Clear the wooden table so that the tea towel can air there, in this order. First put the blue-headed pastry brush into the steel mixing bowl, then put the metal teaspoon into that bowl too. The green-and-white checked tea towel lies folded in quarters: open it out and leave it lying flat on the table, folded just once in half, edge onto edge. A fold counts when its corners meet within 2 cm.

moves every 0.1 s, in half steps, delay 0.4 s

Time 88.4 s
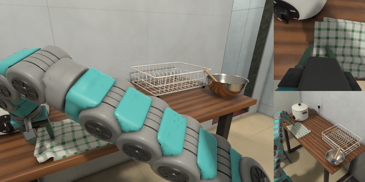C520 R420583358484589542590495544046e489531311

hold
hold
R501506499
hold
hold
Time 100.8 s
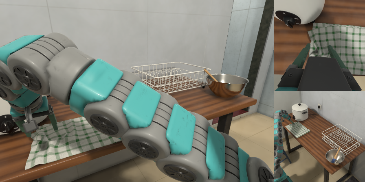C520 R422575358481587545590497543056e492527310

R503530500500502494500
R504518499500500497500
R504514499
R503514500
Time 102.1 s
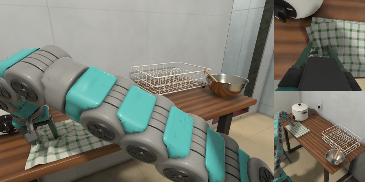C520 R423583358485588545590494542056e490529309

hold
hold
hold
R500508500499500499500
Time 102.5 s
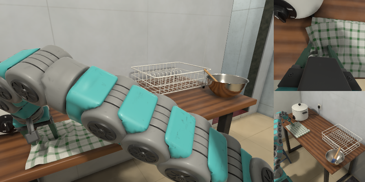C520 R423583358484588545590495542056e491529309

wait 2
R503508500500500500500
hold
R501508499499500499500
hold
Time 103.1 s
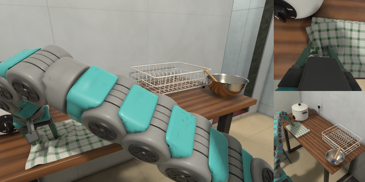C520 R422583358484588544590495542056e491529309

hold
R503508500499500499490
R503508500499500499490
R501508499499500499490
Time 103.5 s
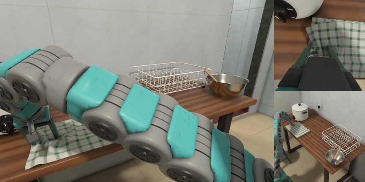C520 R422583358484588544590495542056e491529308

R501508501499500499490
R501508501500500500490
R503508500499500501490
R503508500497500500490
R500508500499500499490
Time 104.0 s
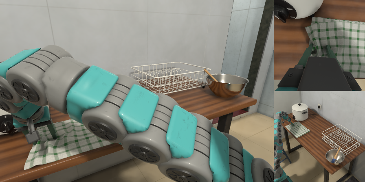C520 R422583358484588544590495542046e491529309

R500508500500500500490
R500508500499500501490
R499508499497500500490
R499508499497498500490
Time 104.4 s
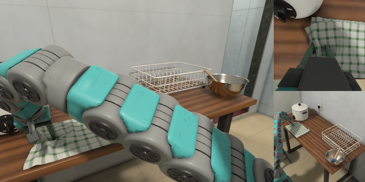C520 R423583358484588544590495542035e491529309

R500508500499498501491
R500508500499500501491
R501510501497500500495
hold
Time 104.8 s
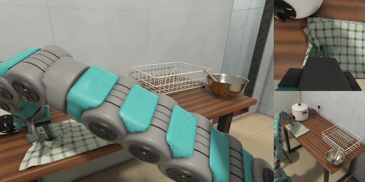C520 R423583358485588545590494542018e491529309

R503510500
hold
hold
hold
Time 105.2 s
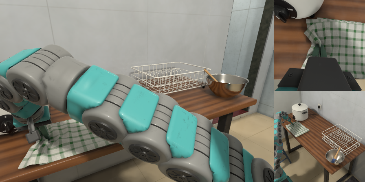C520 R422582358483588544590495543004e491529309

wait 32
R504492501500500500500
R507486501
R508478503
R507472501
R506470503
R506476503
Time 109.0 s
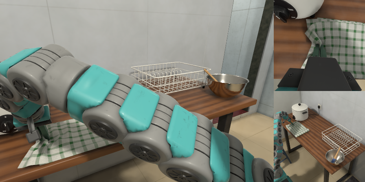C520 R422582358483588544590495543003e492528309

R504486501500502500500
hold
R501496499
hold
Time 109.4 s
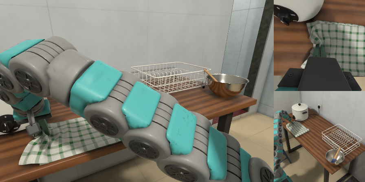C520 R423576359483588544590496543003e492527311

hold
hold
hold
R504498501
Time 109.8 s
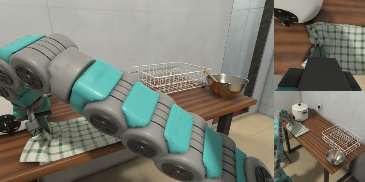C520 R424575359484588544590495542003e492528311

R514494506
R524490510
R530488513
R534490514500500500500
R530486513
R525488509
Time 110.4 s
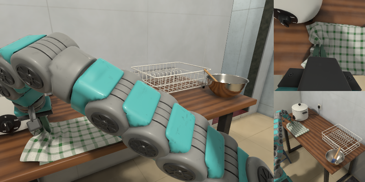C520 R425575360483588544590496543003e494525310

R516496504
R507496501
hold
hold
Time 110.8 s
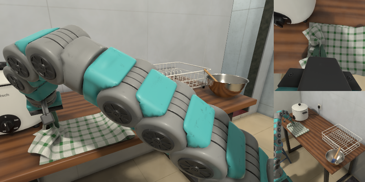C520 R431572363483588544590496543003e499521309

hold
hold
hold
R516488507497500506500
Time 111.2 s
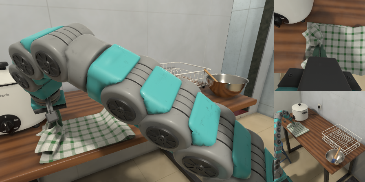C520 R433572363483588544590496543003e500521309

R532476516493498513500
R548466526489496517500
R555468530486496520500
R559468531486498520500
R561470530487498516500
R562478531489498514500
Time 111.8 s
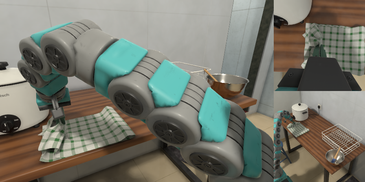C520 R437569366477588541590503544003e509514310

R566482533490498513500
R568490531490500510500
R565488531490500510500
R558490527491500508500
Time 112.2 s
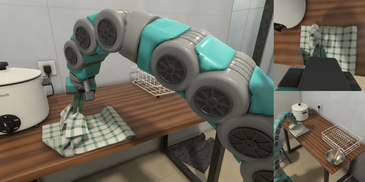C520 R451563374462588530587522545003e526507316

R545494523493500507500
R524496513
hold
R501498499
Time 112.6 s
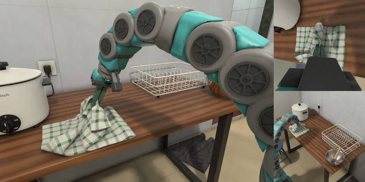C520 R464561380456586524585531543003e541504322

hold
hold
hold
hold
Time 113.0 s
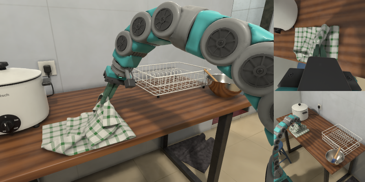C520 R468560382454586522584534543003e544504324

hold
R520502509499500501500
R540508517
R554510526496498501500
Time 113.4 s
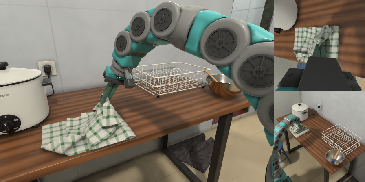C520 R468560382454586522584534543003e544504324

R559510528
R562510531497500500500
R561510530497500500500
R562512531496500501500
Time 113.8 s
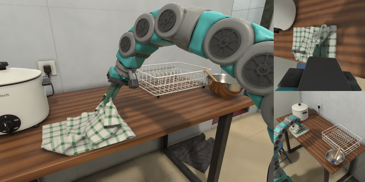C520 R475562385453586520583535543003e549504326

R564510530
R564508530497498500500
R562508528497498500500
R562508531497500500500
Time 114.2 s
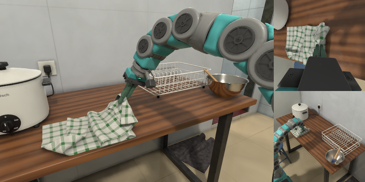C520 R487565391453586518583537542003e559505332

R564506530496500499500
R562506531494498500500
R562504531
R562504531497500500500
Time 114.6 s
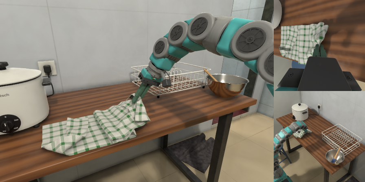C520 R500567398452586516582538542003e569507337

R562506531496500501500
R559510531494498500500
R559508531
R556508528497498500500
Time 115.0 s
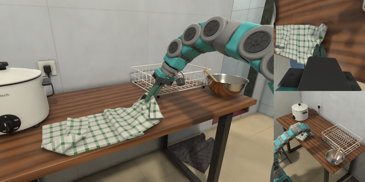C520 R516569406451586512582540541003e577510343

R552508524
R548510523499500499500
R545510520
R544512521499500499500
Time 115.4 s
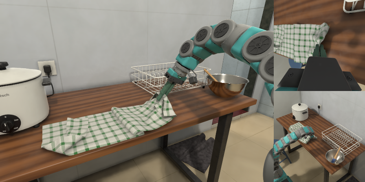C520 R527570412450586509581542541003e583513349

R545514523
R544516521499498499500
R542514520497498497500
R538516519
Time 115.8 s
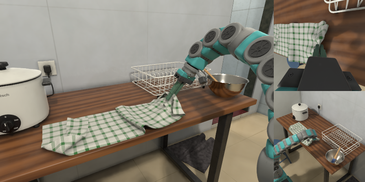C520 R539573418450587508581543541003e587516354

R530522516
R521522510
R516520507
R510510504
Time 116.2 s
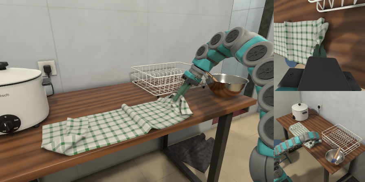C520 R547576422451587506581543541003e590520359

R503502500
hold
hold
hold
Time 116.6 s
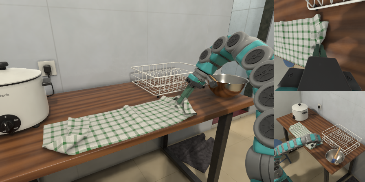C520 R551581424451587506581543541004e592522361

hold
hold
R500500497
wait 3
R499500499500500500533
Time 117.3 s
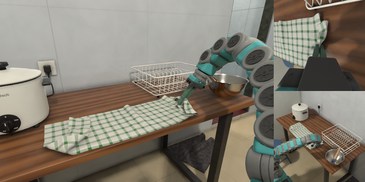C520 R551581424451587506581542541004e592522360

hold
hold
hold
hold
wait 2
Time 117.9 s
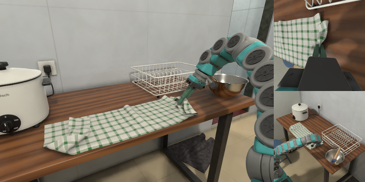C520 R551582424451587506581542541013e592522360

hold
R506504503
hold
R511494500
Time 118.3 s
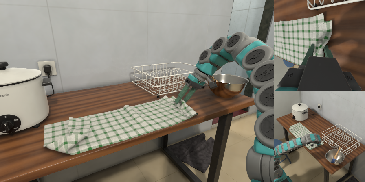C520 R550581424451587505581543541035e591522360

R521474499
R517460494506500494500
R504458490511500486500
R490466487518502479500
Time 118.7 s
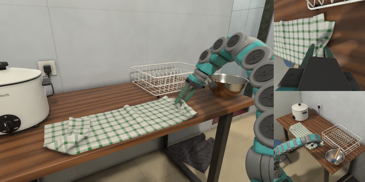C520 R551581424451587505581543541037e592522360

R482476487523502475500
R479480487523502472500
R476480490523502475500
R477484489520502477500
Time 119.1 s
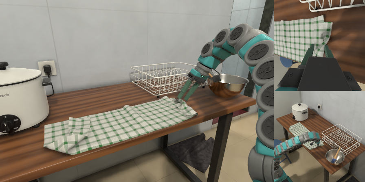C520 R552573422462591515585528544037e589515354

R483486489516502482500
R492488494511500489500
hold
R500500497
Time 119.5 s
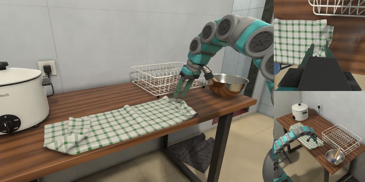C520 R547569420479593528589507545037e578507342

hold
hold
R500520503499500499493
R499542507499502496500
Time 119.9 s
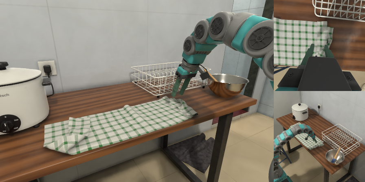C520 R546568420483593533589500545037e575506338

R499552510497502494500
R499548510499502496500
R500538506
R500524500
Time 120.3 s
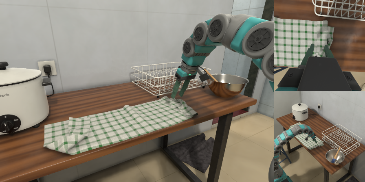C520 R545573420485594532589499545035e574507340

R501516499500500500500
R503512500
R501506501
hold
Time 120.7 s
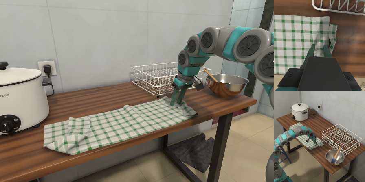C520 R545582422487594531590497544030e573510342

hold
hold
hold
hold
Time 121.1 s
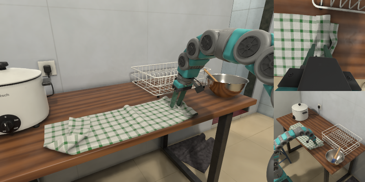C520 R545583422487594531590498544030e573510343

R501506501
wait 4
R501506501500500500490
R501506501500500500490
R501506501499500499490
hold
R501506501501500499490
R501506499500500500490
R501506499500500500490
R501506501500500500493
R501506501500500500494
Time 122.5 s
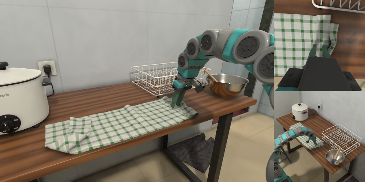C520 R545583422488594531590497544021e573510343

R501506501499500499494
R501506501499500499494
R501506501500500500495
R503506500
